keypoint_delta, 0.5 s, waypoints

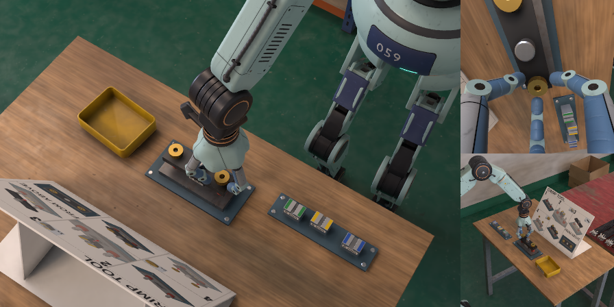R -8 1109 586, 0 100 0, 98 0 20, 38, tips 0 -27 147, 23 14 146, -23 13 147. Base. Camera 1191, 1 87 50, 100 -1 0

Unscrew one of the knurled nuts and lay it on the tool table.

R501496500526500556471500445i501500500m500500500 B500500500
